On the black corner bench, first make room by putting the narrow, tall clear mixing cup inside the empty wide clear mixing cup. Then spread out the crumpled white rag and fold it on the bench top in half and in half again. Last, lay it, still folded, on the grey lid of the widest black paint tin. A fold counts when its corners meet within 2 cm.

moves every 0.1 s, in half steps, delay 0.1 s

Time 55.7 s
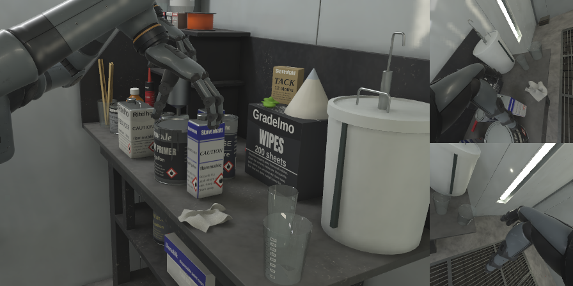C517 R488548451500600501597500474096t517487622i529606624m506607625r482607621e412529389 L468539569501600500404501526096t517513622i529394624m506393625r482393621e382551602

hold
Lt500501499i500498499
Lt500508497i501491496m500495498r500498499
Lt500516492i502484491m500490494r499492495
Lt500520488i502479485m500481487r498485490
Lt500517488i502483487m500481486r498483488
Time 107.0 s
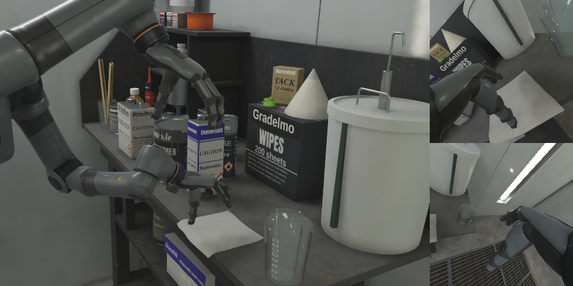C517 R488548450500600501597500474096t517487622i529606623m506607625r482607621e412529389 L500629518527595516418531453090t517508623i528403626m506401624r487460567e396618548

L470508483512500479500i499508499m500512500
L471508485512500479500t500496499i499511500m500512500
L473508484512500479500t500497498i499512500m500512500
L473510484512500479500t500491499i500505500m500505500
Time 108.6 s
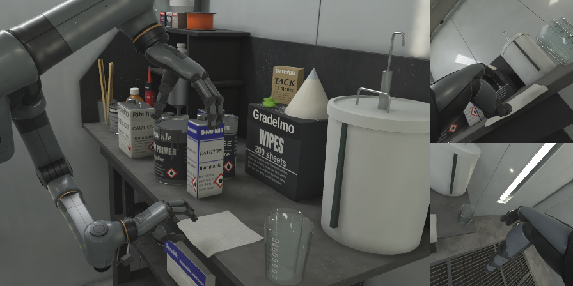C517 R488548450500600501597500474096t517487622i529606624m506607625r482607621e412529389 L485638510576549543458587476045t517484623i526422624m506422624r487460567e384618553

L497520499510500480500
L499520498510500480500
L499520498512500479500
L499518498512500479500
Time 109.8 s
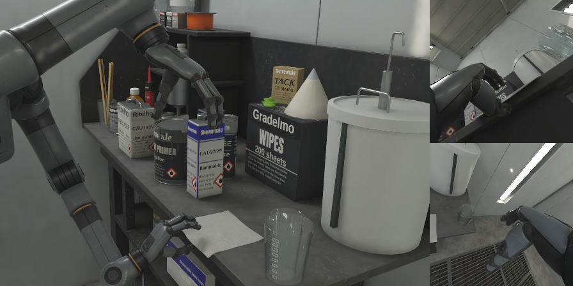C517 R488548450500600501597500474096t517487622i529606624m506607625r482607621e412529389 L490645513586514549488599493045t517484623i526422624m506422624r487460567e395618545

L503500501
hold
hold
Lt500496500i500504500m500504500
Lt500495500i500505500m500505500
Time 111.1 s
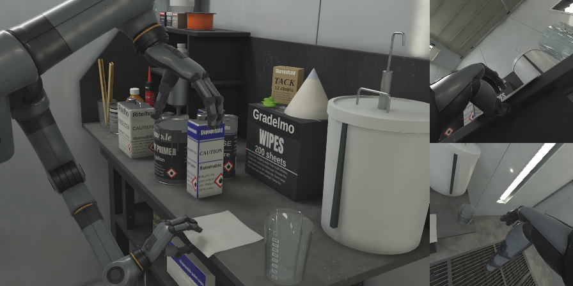C517 R488548450500600501597500474096t517487622i529606624m506607625r482607621e412529389 L491645514586514549488599493033t517483623i525433624m506435624r487460567e396618545

Li500504500m500505500
Li500504500m500505500
Li500505500m500505500
Li500505500m500505500
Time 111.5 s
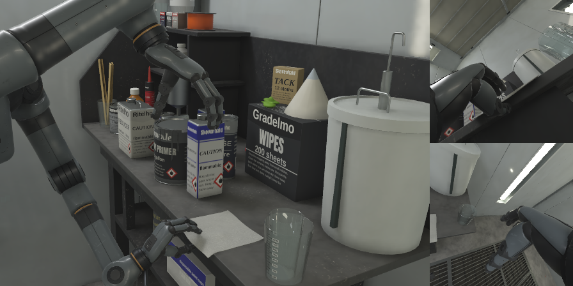C517 R488548450500600501597500474096t517487622i529606624m506607625r482607621e412529389 L491645514586514549488599493027t517483623i525438625m506441625r487460567e396618545

Li500505500m500505500
Li500505500m500505500
Li500505500m500504500
Li500505500m500503500
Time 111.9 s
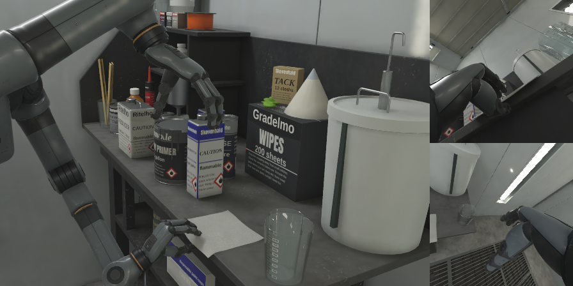C517 R488548450500600501597500474096t517487622i529606624m506607625r482607621e412529389 L491645514586514549488599493021t517483623i524444625m506447625r487460567e396618545

Lt500492500i500502499m500502499
Lt501485498i500504498m500505497r500500498
Lt501478496i499507497m500508496r500500497
Lt502476495i499508497m500508496r500500497
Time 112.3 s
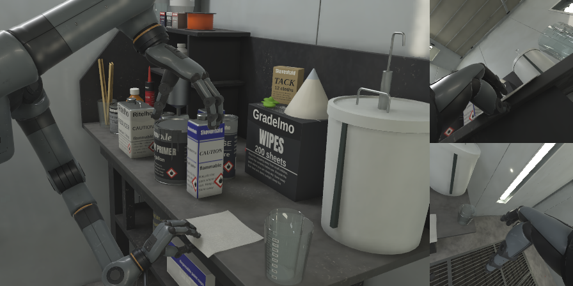C517 R488548450500600501597500474096t517487622i529606624m506607625r482607621e412529389 L491646514586514549488599493014t517480624i524449623m506451623r487460566e396618545

Lt502476495i499507498m500508497r500500497
Lt502475494i499507498m500509496r500500497
Lt502474494i499507498m500510496r500500497
Lt502473493i499508497r500500497
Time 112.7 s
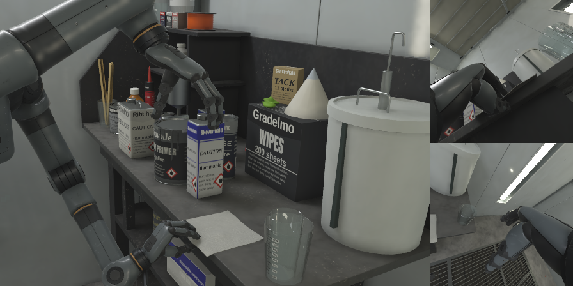C517 R488548450500600501597500474096t517487622i529606624m506607625r482607621e412529389 L491646514586514549488599493011t517480624i524452623m506452624r487460562e396618545

Li499508497m500510495r500500497
Lt502472493i499508497m500510495
L504492503498500505500r500499498
L507476505491498518500t502471493i499508497
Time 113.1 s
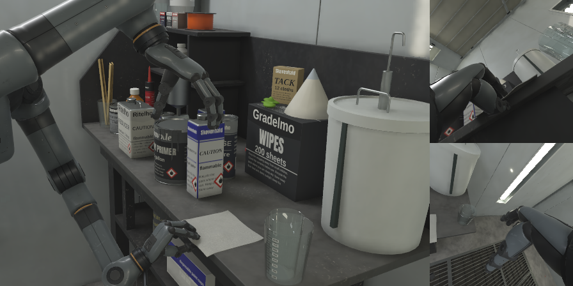C517 R488548450500600501597500474096t517487622i529606624m506607625r482607621e412529389 L491646514586514549488599493011t517480624i523454623m506453624r487460559e396618545

L512462507484498527500i499508497r500499499
L513452509482500531500t502467492m500506497r500499499
L516444510481500529500t502464492r500499499
L523454520483500530500r500499499
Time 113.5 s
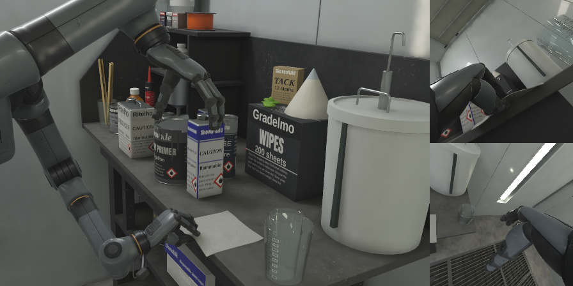C517 R488548450500600501597500474096t517487622i529606623m506607625r482607621e412529389 L492639514580538546467592481000t515474624i523460621m506460620r487458557e391618551

R504502503 L526468517482502533500r500499499
L527474516482500533500
L528474513482500533500
L526474512482500531500t503479493
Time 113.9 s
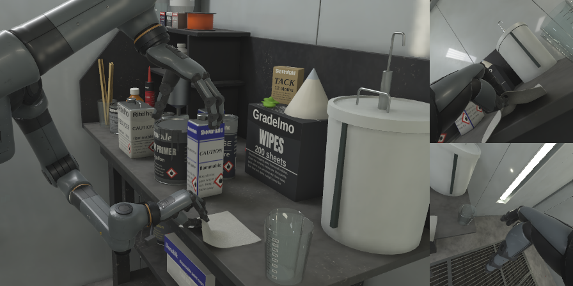C517 R489548451500600501597500474096t517487622i529606623m506607625r482607621e412529389 L498633518568562539446578469000t516470624i523457622m506457622r486457556e388617555

L527474516482500531500
R498498501 L531478518482500533500
L534484521482500533500
L536488520481500534500
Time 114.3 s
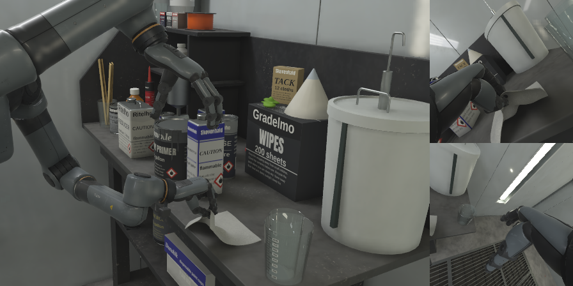C517 R488548450500600501597500474096t517487622i529606623m506607625r482607621e412529389 L504628521550581529429558460000t516470623i523456622m506457622r486457556e391618552

L535490519480500532500
L533494518482500533500
L531500518482500533500
R497500499 L533502518482500533500
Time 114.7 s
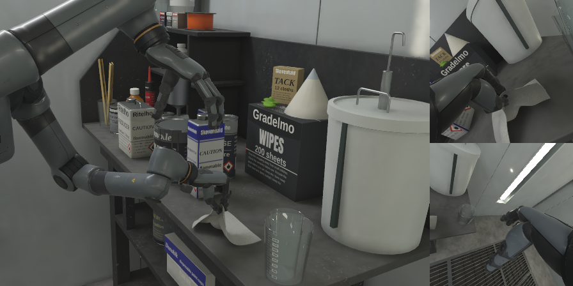C517 R488548450500600501597500474096t517487622i529606623m506607625r482607621e412529389 L511628525528594516418533453000t516469623i523456623m506457622r486457556e399616548

L533506518482500533500
L533510518482500531500
L534510519480500532500
L531512518482500533500
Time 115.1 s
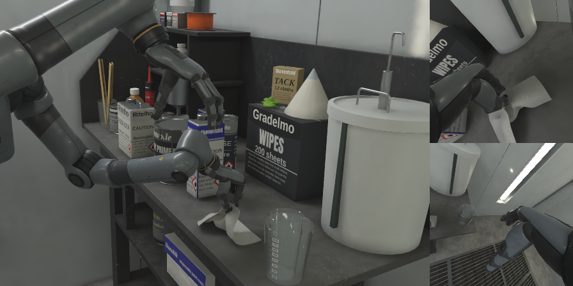C517 R488548450500600501597500474096t517487622i529606623m506607625r482607621e412529389 L517630528505600502413505450000t516469623i523455623m506457622r486457556e411612544

L528512518482500533500
L526516517482500531500
L525518515482500531500
L525524515483500530500
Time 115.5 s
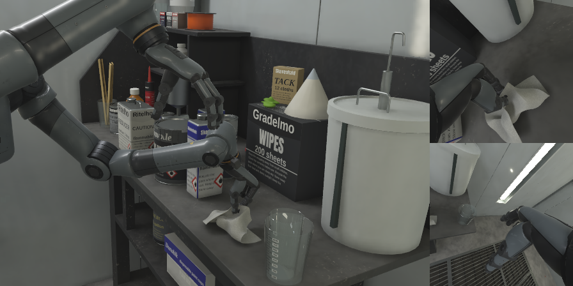C517 R488548450500600501597500474096t517487622i529606623m506607625r482607621e412529389 L522633532480597488416477452000t516468623i523455623m506456623r486457556e423604540

L524528513483500530500
L520534510484500527500
L515528508488500521500
L505516506494500510500
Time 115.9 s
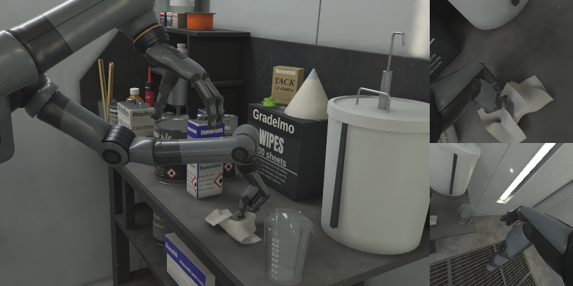C517 R488548450500600501597500474096t517487622i529606623m506607625r482607621e412529389 L527640534459588476423453456000t516468623i523455623m506456623r486457556e436592536

hold
hold
hold
hold
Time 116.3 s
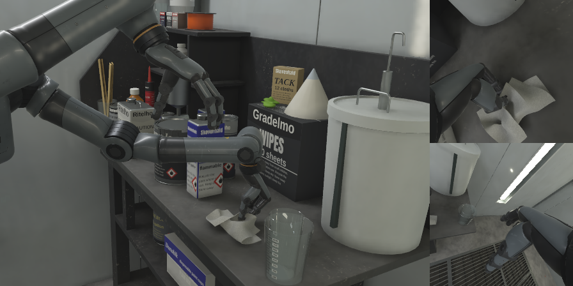C517 R488548450500600501597500474096t517487622i529606623m506607625r482607621e412529389 L527641534457587475425450457000t516468623i523455623m506456623r486457556e438588535

hold
hold
Lt502485496i500502499m500500499r500501502
Lt501494499i501491502m500489501r500502506
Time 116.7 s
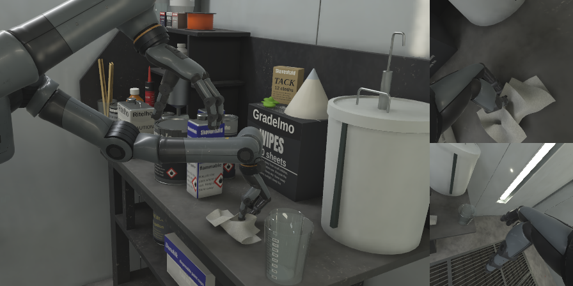C517 R488548450500600501597500474096t517487622i529606623m506607625r482607621e412529389 L527641534457587475424450457000t516468623i523455623m506456623r486457556e438588535

Lt501502500i501484502m500483501
Lt500505501i502484502m500482502r500501506
Li501487500m500488501r500500506
Li501494499m500495500
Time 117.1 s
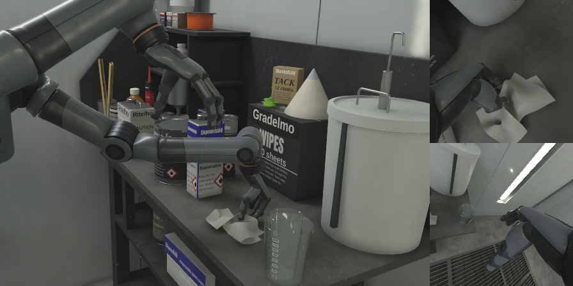C517 R488548450500600501597500474096t517487622i529606623m506607625r482607621e412529389 L527641534457587475424450457014t517469623i525439625m506438624r487459563e438588535

Lt500501500i500499499r500500503
L500498500502500499500
L503484501506500490500
L504468503512500479500t500502500i500498500m500498500
